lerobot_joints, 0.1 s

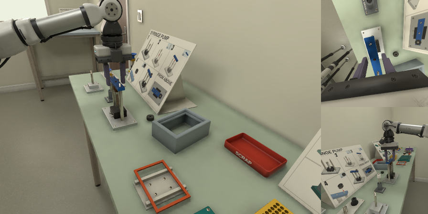R joints -99 107 74 92 72 104 -96, 565 390 149, 0 0 -100, 99 14 0, 41. Torso joints 577. Base. Camera 483 -264 397, 32 82 -48, 94 -34 3
{"j1.pos": -99.0, "j2.pos": 106.8, "j3.pos": 74.1, "j4.pos": 92.0, "j5.pos": 72.0, "j6.pos": 104.4, "j7.pos": -96.0, "grip.pos": 37, "t1.pos": 577.1, "forward.pos": 0.0, "left.pos": 0.0, "turn_left.pos": 0.0}

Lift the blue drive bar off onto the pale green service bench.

{"j1.pos": -98.9, "j2.pos": 106.8, "j3.pos": 74.1, "j4.pos": 92.0, "j5.pos": 72.0, "j6.pos": 104.4, "j7.pos": -96.1, "grip.pos": 0, "t1.pos": 577.1, "forward.pos": 0.0, "left.pos": 0.2, "turn_left.pos": 0.0}
